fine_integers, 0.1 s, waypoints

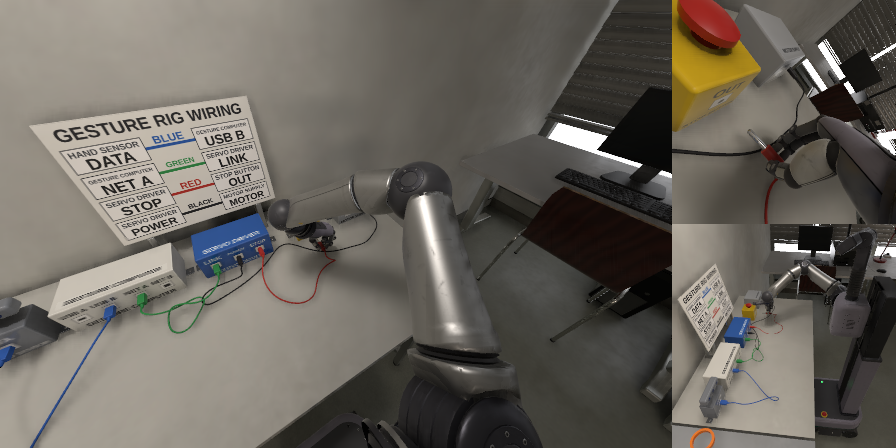R 522 -233 52, 0 0 -100, 3 -100 0, 8, tips 13 29 104, 19 50 105, 4 49 104, -8 37 47. Base. Camera 122 -44 559, 62 -37 -69, -51 -86 0
52211,-23291,5195,31399,440,-19,830,1267,2868,10357,1937,4995,10457,444,4921,10434,-831,3658,4706,0,0,0

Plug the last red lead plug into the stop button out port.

54641,-23255,4770,31441,494,-7,88,1426,4472,9700,1782,4162,10146,429,4038,9984,-830,3666,4709,-2,1,-1
